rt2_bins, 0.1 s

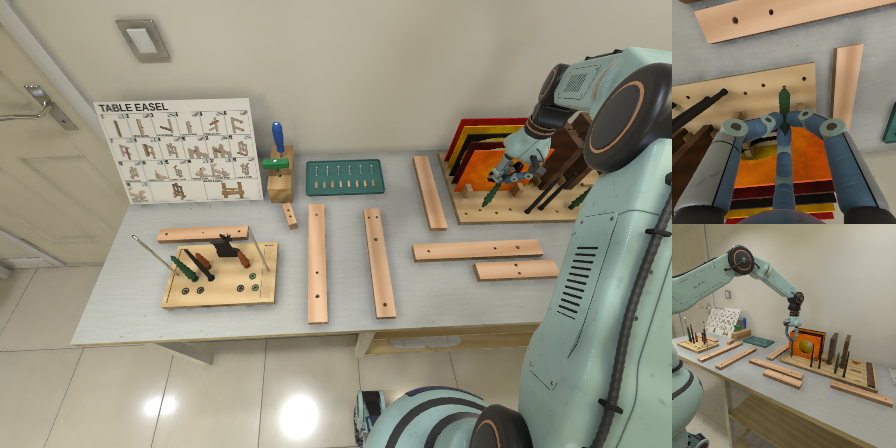R 580 -207 169, 0 0 -100, 57 82 0, 6, tips 0 -10 146, 11 6 146, -9 6 146. Base. Camera 41 213 742, 54 3 -84, 5 -100 0

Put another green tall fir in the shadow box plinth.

0 120 129 131 128 128 128 255 128 128 128 128 128 128 128 128 128 128 128 128
